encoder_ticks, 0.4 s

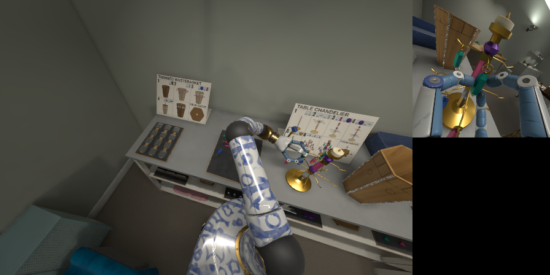R joints -36 72 -45 84 -32 82 -136, 491 -158 1023, -36 -93 -6, -93 37 -7, 24, tips 0 -22 132, 16 9 132, -18 10 132. Torso joints 590. Base. Head 20 52. Camera 11 177 1607, 58 21 -79, 34 -94 0
1635,2863,1541,3006,1681,2979,498,24,0,-22,132,16,9,132,-18,10,132,590,0,0,2048,2275,2640

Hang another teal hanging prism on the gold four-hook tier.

1637,2909,1531,2999,1675,2985,511,22,0,-20,132,17,9,132,-16,9,132,590,0,0,2048,2275,2640
